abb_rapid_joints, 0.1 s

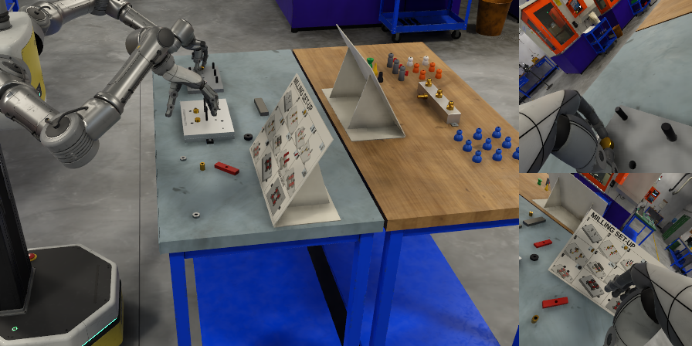R joints 56 74 -25 111 -109 90 -138, 580 -300 261, 0 0 -100, 100 0 0, 104, tips 9 -10 133, 25 112 135, 7 113 135, -11 113 131. L joints 59 76 -82 95 45 -72 109, 672 555 18, 2 4 -100, -51 -86 -5, 6, tips 17 -35 122, 19 -67 124, 7 -47 72, -11 -45 63. Torso joints 703. Base. Camera 514 -1835 1035, 14 83 -54, 99 -17 0
T_ROB_R: MoveAbsJ [56.4,74.1,-24.8,110.6,-108.9,90.4,-137.7], vmax, fine, tool0;
T_ROB_R: g_MoveTo 103.7;
T_ROB_R: Set_thumb [8.8,-9.9,133.1];
T_ROB_R: Set_index [24.9,112.2,134.9];
T_ROB_R: Set_middle [6.5,112.7,135.3];
T_ROB_R: Set_ring [-11.4,113.1,131.3];
T_ROB_L: MoveAbsJ [59.4,75.6,-81.6,95.5,44.5,-71.7,109.4], vmax, fine, tool0;
T_ROB_L: g_MoveTo 5.5;
T_ROB_L: Set_thumb [17.1,-34.9,121.7];
T_ROB_L: Set_index [18.6,-66.6,123.5];
T_ROB_L: Set_middle [7.2,-46.7,71.8];
T_ROB_L: Set_ring [-10.5,-44.7,63.2];
Set_torso [703.4];
Set_base [0.0,0.0,0.0];

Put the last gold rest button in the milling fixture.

T_ROB_R: MoveAbsJ [56.3,74.2,-24.8,110.6,-108.9,90.4,-137.7], vmax, fine, tool0;
T_ROB_L: MoveAbsJ [60.4,76.7,-80.9,96.6,45.7,-73.0,108.4], vmax, fine, tool0;
T_ROB_L: g_MoveTo 0.0;
T_ROB_L: Set_thumb [17.1,-38.4,121.0];
T_ROB_L: Set_index [19.1,-62.2,121.3];
T_ROB_L: Set_middle [7.2,-47.7,69.7];
T_ROB_L: Set_ring [-10.5,-44.9,62.6];
